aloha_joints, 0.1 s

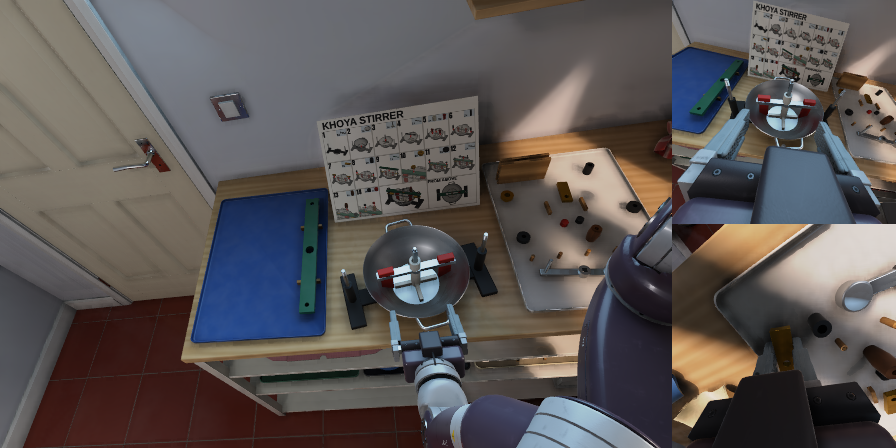R joints 123 56 36 88 26 0 124, -117 -464 30, 0 0 -100, 100 -6 0, 25. L joints -26 13 86 68 -51 -58 11, 380 -131 229, 29 -87 -40, -95 -32 0, 94. Torso joints 913. Base. Camera 338 150 937, 29 -52 -80, -95 -27 -18
[-0.454, 0.226, 1.495, 1.188, -0.883, -1.004, 0.192, 1.00, 2.144, 0.980, 0.625, 1.531, 0.455, 0.006, 2.168, 0.27, 0.913, 0.000, 0.000, 0.000]

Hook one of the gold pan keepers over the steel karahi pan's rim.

[-0.454, 0.226, 1.495, 1.188, -0.884, -1.004, 0.192, 1.00, 2.135, 0.909, 0.549, 1.679, 0.456, 0.006, 2.164, 0.00, 0.914, 0.000, 0.000, 0.000]
